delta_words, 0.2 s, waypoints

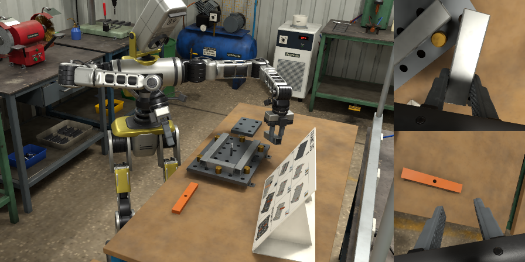R -62 681 1297, 31 88 -36, 11 -41 -90, 42. L 367 804 1596, -2 100 0, 96 2 28, 30. Base. Camera 915, 2 44 90, 100 -4 0

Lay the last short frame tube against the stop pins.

R right 0 L left 34 up 3 away 21 tipaway 2 ccw 16 tipleft 3 close 15 B500500500
